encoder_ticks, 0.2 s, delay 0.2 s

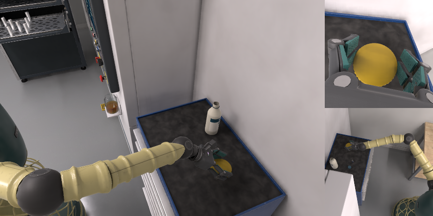R joints 119 44 40 75 65 34 72, 1044 -529 1044, 76 -25 -60, -32 -95 0, 87. Torso joints 630. Camera 621 -946 1888, 25 69 -68, 93 -36 -2
3397,2553,2504,2904,2784,2440,2862,87,630

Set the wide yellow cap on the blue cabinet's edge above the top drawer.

3399,2553,2504,2907,2782,2443,2865,77,630
